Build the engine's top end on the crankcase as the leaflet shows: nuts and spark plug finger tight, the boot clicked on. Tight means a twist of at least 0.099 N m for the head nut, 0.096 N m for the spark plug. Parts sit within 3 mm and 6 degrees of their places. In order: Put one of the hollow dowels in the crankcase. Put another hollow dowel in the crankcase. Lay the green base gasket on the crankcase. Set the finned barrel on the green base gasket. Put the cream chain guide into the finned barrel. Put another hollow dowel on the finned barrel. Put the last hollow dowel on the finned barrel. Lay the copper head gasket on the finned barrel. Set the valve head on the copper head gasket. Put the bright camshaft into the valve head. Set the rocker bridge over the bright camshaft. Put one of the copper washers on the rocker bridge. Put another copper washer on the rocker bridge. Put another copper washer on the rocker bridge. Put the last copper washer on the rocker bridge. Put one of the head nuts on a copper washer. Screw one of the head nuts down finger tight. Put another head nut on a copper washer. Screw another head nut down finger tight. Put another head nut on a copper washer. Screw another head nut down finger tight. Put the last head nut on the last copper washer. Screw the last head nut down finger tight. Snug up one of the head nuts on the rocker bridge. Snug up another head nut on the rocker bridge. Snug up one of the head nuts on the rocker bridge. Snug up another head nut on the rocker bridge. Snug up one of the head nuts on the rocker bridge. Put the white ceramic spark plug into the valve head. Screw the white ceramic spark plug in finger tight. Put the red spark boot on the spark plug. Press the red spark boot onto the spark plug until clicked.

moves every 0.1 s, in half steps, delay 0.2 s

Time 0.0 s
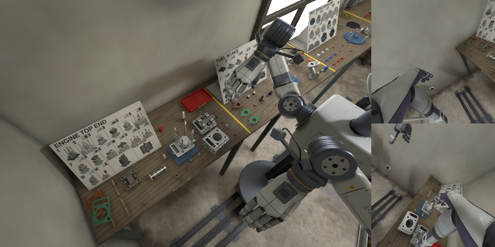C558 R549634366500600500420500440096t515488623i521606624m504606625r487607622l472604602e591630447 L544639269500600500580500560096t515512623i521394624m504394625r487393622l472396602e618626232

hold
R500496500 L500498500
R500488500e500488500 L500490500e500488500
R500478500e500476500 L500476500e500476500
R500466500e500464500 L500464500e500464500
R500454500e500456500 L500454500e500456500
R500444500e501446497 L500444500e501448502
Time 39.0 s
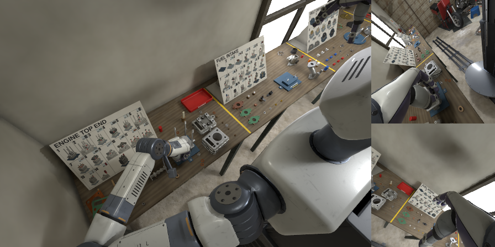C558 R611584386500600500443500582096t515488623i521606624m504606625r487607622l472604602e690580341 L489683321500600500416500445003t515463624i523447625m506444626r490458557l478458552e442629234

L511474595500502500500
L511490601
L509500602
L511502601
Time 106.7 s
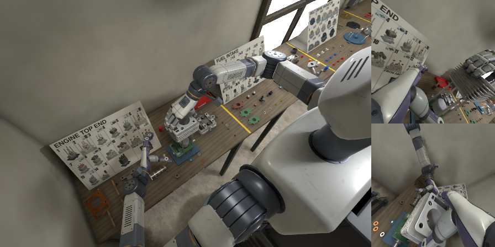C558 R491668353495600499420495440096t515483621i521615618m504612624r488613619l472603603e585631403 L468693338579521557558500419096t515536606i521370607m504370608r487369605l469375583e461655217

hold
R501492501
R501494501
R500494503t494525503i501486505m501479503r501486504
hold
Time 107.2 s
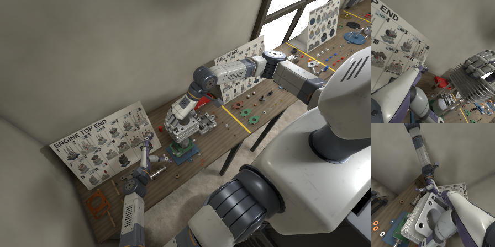C558 R491668353495600500420496441096t515483621i521615618m504612624r488613619l472603603e585631403 L468693338579521557558500419096t515536606i521370607m504370608r487369605l469375583e461655217

R500494500
R500496497
R500498497
R501500499
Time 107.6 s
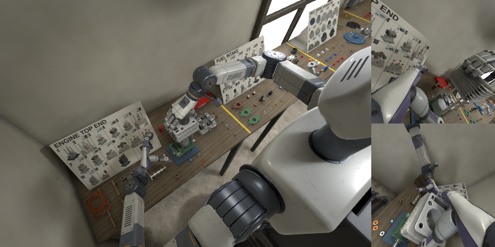C558 R490668353495600500420496441096t515483621i521615619m504612624r488613619l472603603e585631403 L468693338579521557558500419096t515536606i521370607m504370608r487369605l469375583e461655217

R501500499
R501500499
R503500497
R503500497
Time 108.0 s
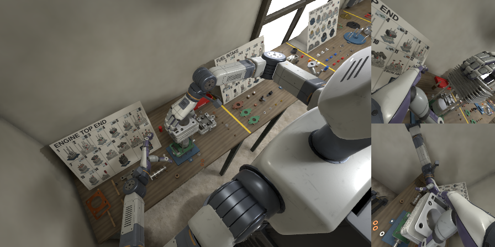C558 R490670353495600500420496441096t515483621i521615619m504612624r488612619l472603603e585632402 L468693338579521557558500419096t515536606i521370607m504370608r487369605l469375583e461655217

hold
hold
R501492499
hold
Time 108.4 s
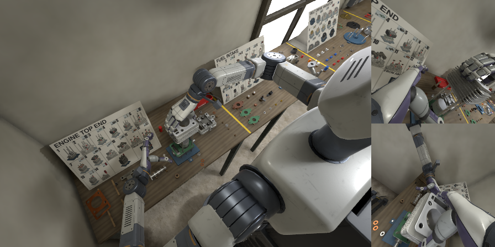C558 R490671353495600500420496441096t515483621i521615619m504612624r488612619l472603603e585633402 L468693338579521557558500419096t515536606i521370607m504370608r487369605l469375583e461655217

hold
R503496500 Lt500496505i500505504m500505504r500506505l501504505
R503500500
R503506500 Li500505504m500505504r500505504
R501510499 Lt500497503i500504504m500504504r500504503l501504504
R501516499 Lt500497502i500504503m500503503l501503503
R499522499 Lt500497502
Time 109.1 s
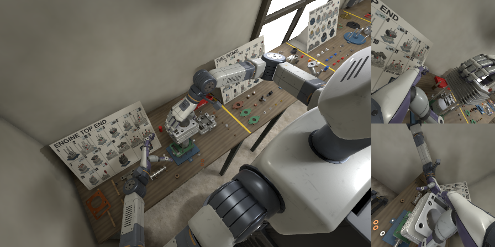C558 R491672353495600500420496441096t515483621i521615619m504612624r488612619l472603603e585634402 L468693338579521557558500419096t515532611i521375611m504375612r487375609l470379588e461655217

R499524499 L504500502t500499500m500501500
R500526497 L508502503t500494503i500504502m500503501e510510502
R503528497 L513504507t499500500i500499499m500501500e511516503
R503528497 L515504510t500496503i500501501m500502501e513520505
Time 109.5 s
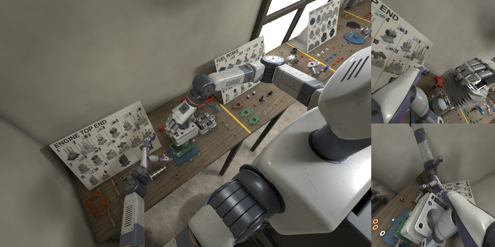C558 R490678353495600500420496441096t515483621i521615619m504612624r488612619l472603603e586637402 L468693338579521557558500419096t515529613i521379614m504378615r487378611l471382591e461656217

R501526499 L520508512t500491504i500504502m500503501e511522506
R501526499r502485504 L522508515t500501499i500499500m500499500e513522507
R503526497 L524512516e517526509
R506526497 L525512518e520530512
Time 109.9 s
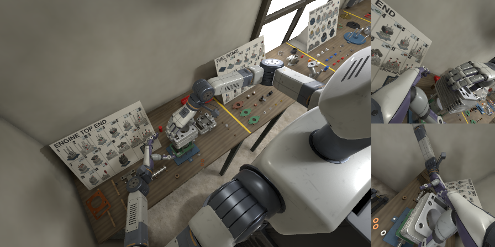C558 R490685353495600500420496441096t515483621i521614619m504612624r488612619l472603603e586640401 L471695340579521557558500419096t515522617i521382616m504381616r487378611l471382591e464659218

R506522497 L524514516e520528512
R504522499500498500500 L524512516e515524510
R503518500 L521508513e513520510
R503518500 L520506512e513518507
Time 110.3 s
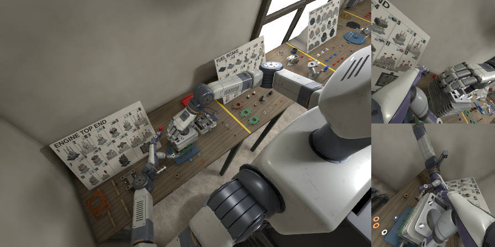C558 R491691353495600500420496441096t515483620i521614619m504612624r488612619l472603603e587643400 L475697344579521557558500419096t514527614i521379614m504379616r487378611l471382591e467664220

R501512499 L515504507e511514506
R501506499 L511502506e510512504
R501500499501500501500 L506502503
R501496499 L504500502
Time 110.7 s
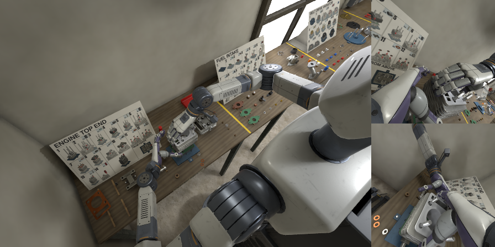C558 R490696353495600499420496440096t515483621i521614619m504612624r488612619l472603603e587645399 L478699346579521557558500419096t514527614i521379614m504379616r487378611l471382591e469668222

hold
R501494499
hold
hold
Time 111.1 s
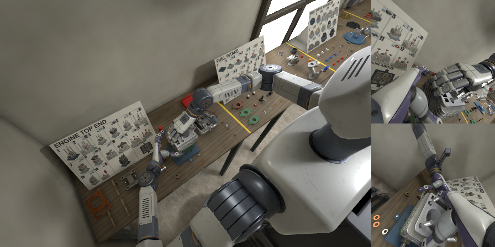C558 R490696353495600500420496440096t515483621i521614619m504612624r488612619l472603603e587646398 L479699347579521557558500419096t514527614i521379614m504379616r487378611l471382591e470669222

hold
hold
hold
L503498497
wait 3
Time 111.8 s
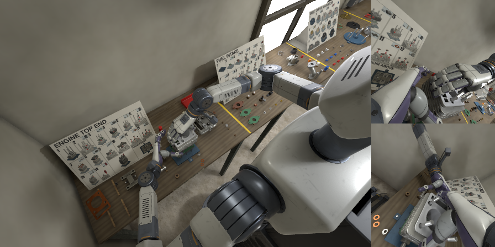C558 R490697353495600500420496440096t515483621i521614619m504612624r488612619l472603603e587646398 L479699347579521557558500419096t514527614i521379614m504379616r487378611l471382591e470669222

Rt496525503m500478502r501485504 Lt501497502i500505503m500505503r500504503l501503503
Lt501495503
Li500504503m500504503r500505503l501504503
Li500503503m500504503r500505503l500505504
Lt500499501i500503503m500504503r500504503l500504504
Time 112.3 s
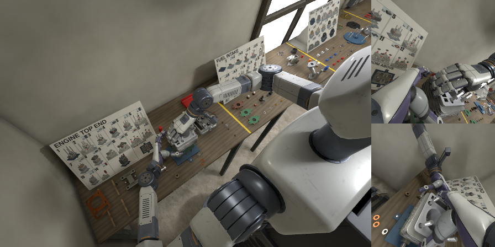C558 R490697353495600500420496440096t516483621i521614619m504612624r488612619l472603603e587646398 L479699347579521557558500419096t515524616i521383617m504383618r488381614l472384593e470669222

Lt500499501i500505503m500504503r500503503l500504504
Lt500498502i500507504m500504503r500504503l500505504
Lt500497502i500506504m500505503r500505503
Lt500496502i500506503m500505503r500506503l500508505
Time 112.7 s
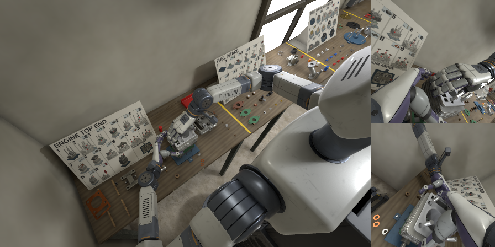C558 R490697353495600500420496440096t516483621i521614619m504612624r488612619l472603603e587646398 L479699347579521557558500419096t515522618i521386620m504387621r488385617l472389597e470669222

Lt500494503i500507503m500506502r500506502
Lt500495503i500503501m500505501r500505501
Lt500495502m500505500r500504501l500505502
Lt500494502m500505500r500506500l500505502
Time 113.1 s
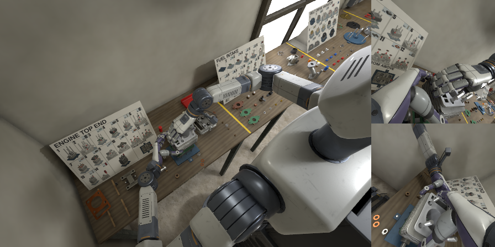C558 R490697353495600500420496440096t516483621i521614619m504612624r488612619l472603603e587646398 L479699347579521557559500419096t515516621i521394624m504394625r488393621l472400604e470669222

Lt500499500m500505500r500506500l500505502
Rt494525503m501478502 Lt500499500m500501500l499496498
Lt500492503i501505502m500502501r500502501
Lt500490503
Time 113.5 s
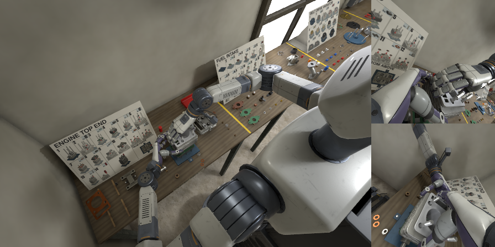C558 R490697353495600499420496440096t516483621i521614619m504612624r488612619l472603603e587646398 L479699347579521557559500419096t515515622i520394624m504398625r488399621l473409608e470669222

hold
Li500504501m500503500r500501500
Lt500490503i500505502
L506498500t500489503i500506502m500504500
L504496499t500485504i500509503m500508500r500503501l500499500
L506494500t500483504i500510503
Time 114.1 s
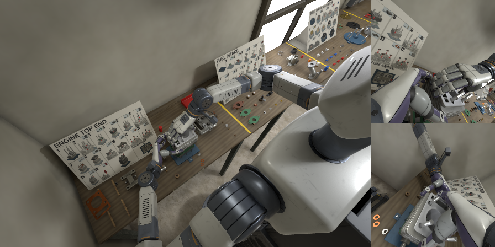C558 R490697353495600500420496440096t516483621i521614619m504612624r488612619l472603603e587646398 L479699346579521557558500419096t515513623i521395624m504398625r488398621l473405607e470669222

L506492500
L506492500t501480505i500510503
L507492499
Lt502478505i500512503m500508500
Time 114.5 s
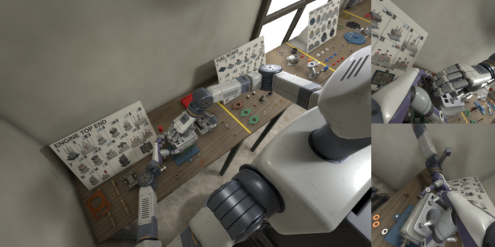C558 R490696353495600499420496440096t516483621i521614619m504612624r488612619l472603603e587646398 L478698346579521557558500419096t514513623i520395625m504398625r487398622l473405607e470668222

Lt503476505
L507494502
Lt504475505i500513503m501510500
Lt504474505m501511501r500504501
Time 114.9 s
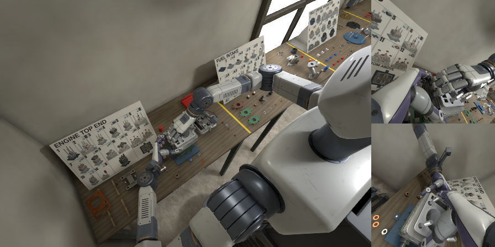C558 R490696353494600499420495440096t516483621i521614619m504612624r488612619l472603603e588646399 L479698346580521557558500419096t513513623i520396625m504398625r487397622l473404607e470668221

Lt504472505i501514504
L507494499
L507492499t504470505i500515504
L508490500t504469505i500517504m500512500
L508488500t504468505
L510488499t505466505i501518504
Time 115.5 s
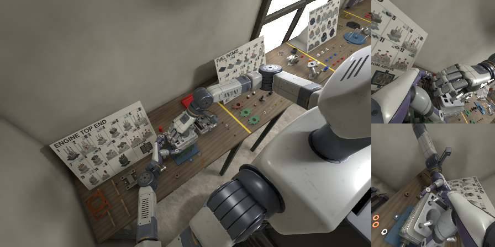C558 R490696353494600499420495440096t516483621i521614619m504612624r488612619l472603603e588646399 L478698346579521557558500419096t513512623i520395624m504398625r487398622l473404607e469668221

L510488499
L510488499t506464504i501520504m501513500r501504501
hold
Rt493525503i500487504 Lt507463504
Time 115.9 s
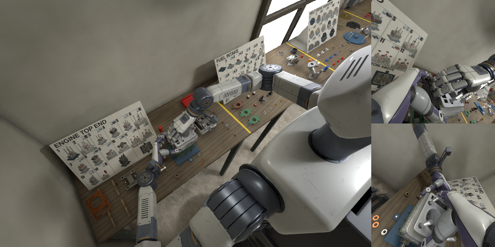C558 R490696353494600499420495440096t516483621i521614619m505612624r488612619l472603603e588646399 L478697346579521557559500419096t512512623i519395624m503399625r487398622l473404607e469667221

hold
Lt507461504i501522504m501514500r500504501
R502504496t496513503i500494503m500489502r500493502
Rt500501500i500501500m500500501r500500501 L511490500t508460504i501523505
R503502497t500498499i500502499m500502499r500502499l500502498
R503500497t500497497i500504497m500504497r500504497l500504497
R503494497t500494496i500510492m500511491r500508494l500512491
R504484499t499491492m500509492r500507494
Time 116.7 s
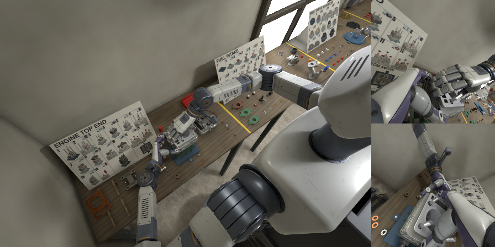C558 R490696353494600499420495440096t516479619i521616618m504613624r488613619l472604602e588646399 L478697346579521557559500419096t513512623i519395624m503399625r487398622l473404607e469667221

R506470500t498493494i500503498r500506495l500509493 L511490500
R507454499t499498497i500497502l499505496e497472511 L511492500
R509440497t500501501e497464514
R509424497t500502502i500498502m500499500l500501499 L511494500
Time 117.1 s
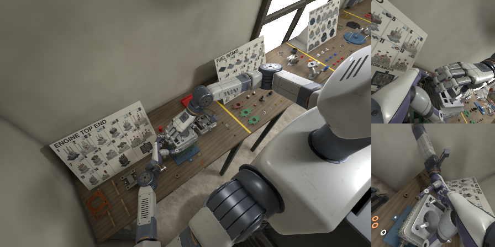C558 R490692353495600500420495440096t515470612i521624612m504623615r488622612l472617593e587644399 L478697346579521557559500419096t513512623i519395624m503399625r487398622l473404607e469667221

R517424500t500501501 L510496502
R535432505499500499500r499500501 L511500500
R559456513 L511502500
R577478520500500497500 L511504500
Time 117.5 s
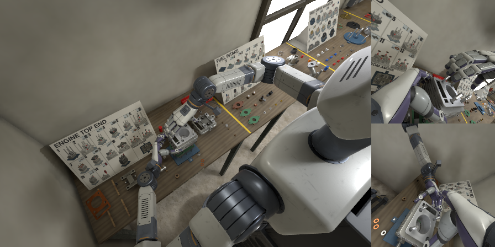C558 R492679353495600500420496440096t515472614i521621614m504622615r488623611l472618591e587637402 L478697346579521557559500419096t514512623i519396624m503399625r487398622l473404607e469668221

R589496523 L511506500
R594500520500502497500 L511508500
R594498520e592490512 L511510500
R593500522 L511508500
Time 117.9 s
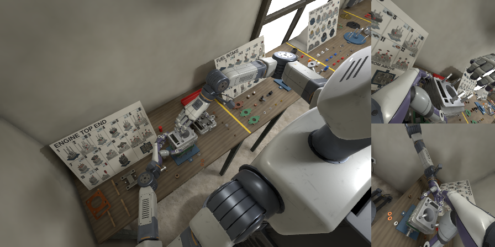C558 R506675356496600500420497440096t514472614i521621615m504622615r487623612l472618591e598635405 L478700346579521557559500419096t514512623i519396624m503399625r487398622l473404607e470669222

R591500523500500497500 L511508500
R591500523 L511508500
R591496523500500497500 L511508500
R591494523500500497500 L513510502
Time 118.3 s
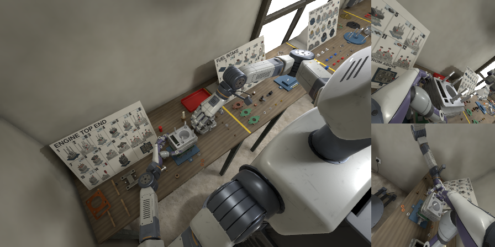C558 R523675361497600500419498441096t514472614i521621615m504622615r487623612l472618591e616633407 L478702346579521557559500419096t514512623i519396624m503399625r487398622l473404607e472671222

R587494522 L513508502
R579494521500500497500 L513506502
R566498520500502497500 L513502502
R551500515 L511502503
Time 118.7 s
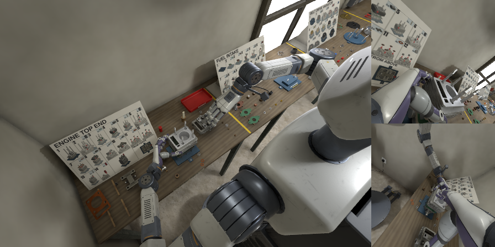C558 R539674365498600500419499441096t514472614i521621615m504622615r487623612l472618591e635631405 L478705346579521557559500419096t514512623i519396624m503399625r487398622l473404607e473672223

R537504509500500497500 L511500503
R523504503
R516504502 L513498502
hold
